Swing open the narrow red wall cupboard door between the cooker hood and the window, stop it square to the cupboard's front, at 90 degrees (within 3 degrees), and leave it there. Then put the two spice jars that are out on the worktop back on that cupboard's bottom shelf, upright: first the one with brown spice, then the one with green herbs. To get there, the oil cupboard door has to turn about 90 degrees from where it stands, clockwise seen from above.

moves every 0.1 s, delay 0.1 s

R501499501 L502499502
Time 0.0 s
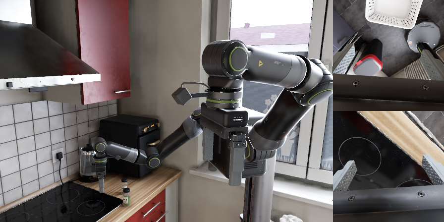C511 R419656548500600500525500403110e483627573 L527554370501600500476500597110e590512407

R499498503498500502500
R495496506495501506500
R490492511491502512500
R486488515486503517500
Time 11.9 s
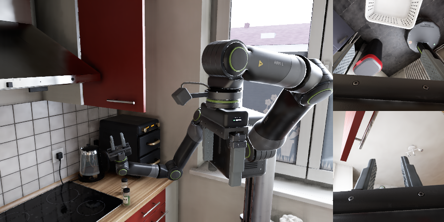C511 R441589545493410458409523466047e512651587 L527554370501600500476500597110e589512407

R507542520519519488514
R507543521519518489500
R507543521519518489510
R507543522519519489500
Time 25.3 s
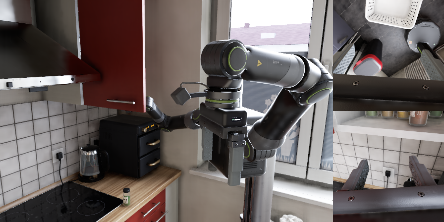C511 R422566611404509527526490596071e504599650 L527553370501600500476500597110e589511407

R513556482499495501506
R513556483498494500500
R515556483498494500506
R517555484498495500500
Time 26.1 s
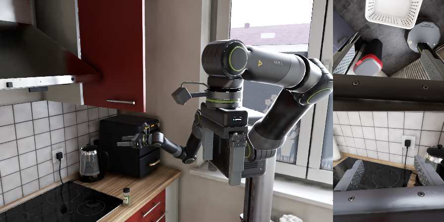C511 R436615596401510512511496599083e536645630 L527553370501600500476500597110e589511407

R523554485497497499500
R523554486497498498500
R523554486497498498500
R523554486498498497500
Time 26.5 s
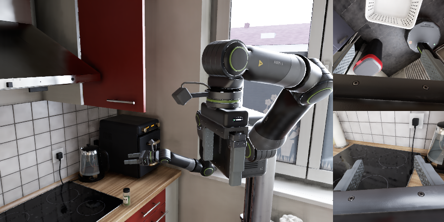C511 R446639589401512508508500600083e562656612 L528554370501600500476500597110e589511408

R523555486499498496500
R521556487499497495500
R519555488499497495500
R515550491500498495500
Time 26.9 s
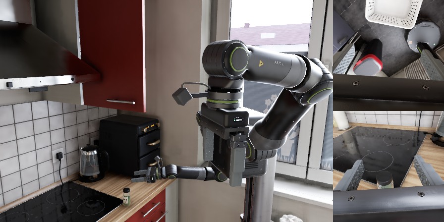C511 R454660583402517505505501600083e579657596 L528554369501600500476500597110e589511408

R510543494501498494500
R505531497501498495500
R503520499500499497500
R502510500
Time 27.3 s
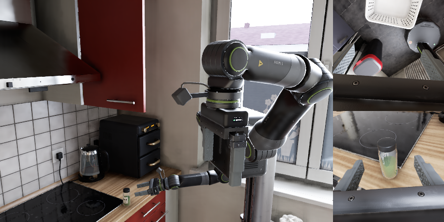C511 R459680580403525502502500600083e583657590 L527554370501600500476500597110e589511408

R501503501
hold
hold
hold
hold
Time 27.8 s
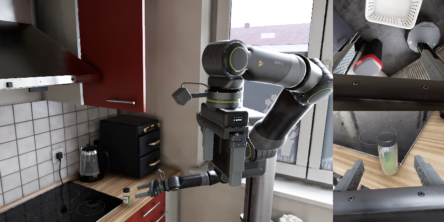C511 R459681579403526502502500600083e583657590 L528554370501600500476500597110e589511408

R500499502
R500499503
R500500502
hold
hold
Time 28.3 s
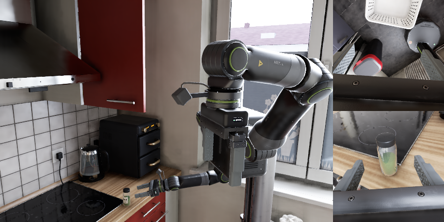C511 R459681580403526502502500600083e583657590 L527554370501600500476500597110e589511408

hold
R494501501
R486503500
R478506500
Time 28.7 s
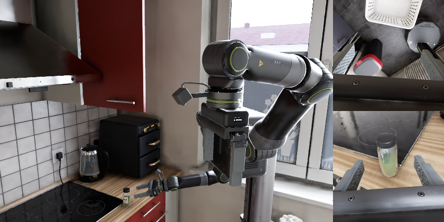C511 R457682580403526502502500600083e582657591 L528554370501600500476500597110e589511408

R472508501500500500481
R473507502
R477506502
R483505501
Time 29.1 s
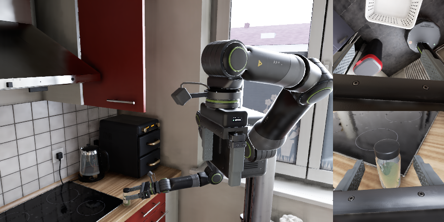C511 R445685579403525502502500600074e570660593 L527554370501600500476500597110e589511408

R489503501
R495501501
hold
hold
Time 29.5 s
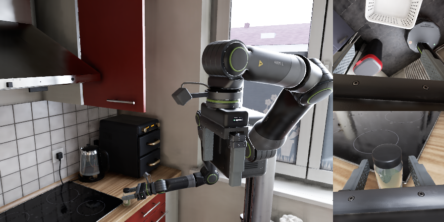C511 R440686579403525502502500600064e564661593 L528554370501600500476500597110e589511408

R501500501500500499460
R501500501500500500460
R501499501500500500460
R501500501500500500460
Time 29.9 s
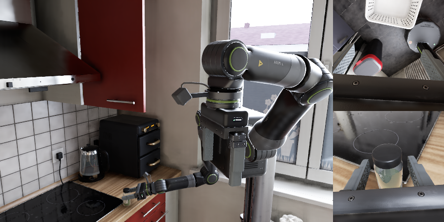C511 R440686579403526502502500600062e564661593 L527554370501600500476500597110e589511408

R501500501500500500460
R501500501500500500490
R501500502500500500490
R501500502500500500490
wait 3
R501500501
hold
hold
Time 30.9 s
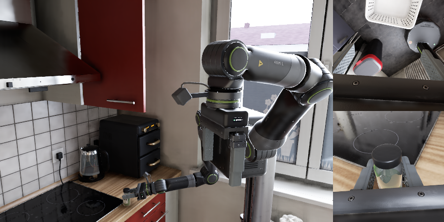C511 R440686579403526502502500600041e564661593 L527554370501600500476500597110e589511408

R501491501
R500479501
R497464504499502500500
R494452507499504501500
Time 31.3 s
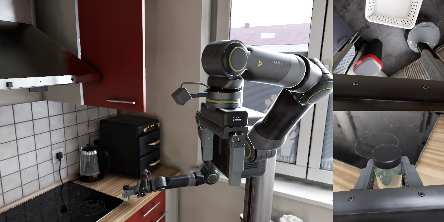C511 R440680580404526503503500600041e565660594 L527554370501600500476500597110e589511408

R489445509500504501500
R485444512
R482444513500502500500
R482445513
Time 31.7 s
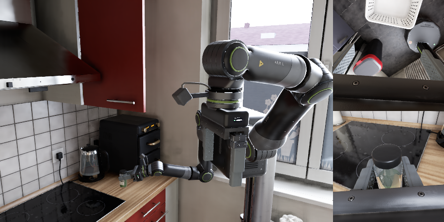C511 R435657584404526507507500600041e558660599 L528554369501600500476500597110e589511408

R482444512
R483444512500501501500
R484443511
R485443511500502500500
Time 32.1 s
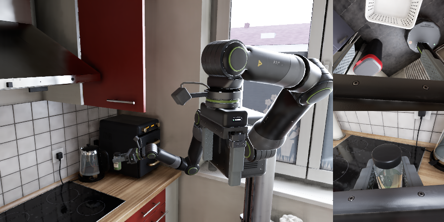C511 R427633588404526508508500600041e539655612 L527554370501600500476500597110e589511408

R486443510
R487443510500502500500
R488442510
R489442510500502501500
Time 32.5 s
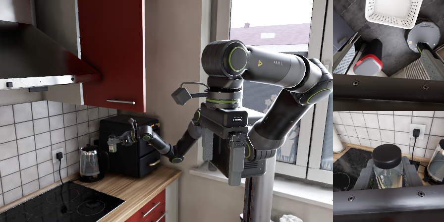C511 R420608592404526511511500599041e517641624 L527554370501600500476500597110e589511407

R491442511500502501500
R492441511500502500500
R494441512500502500500
R495442513500502500500
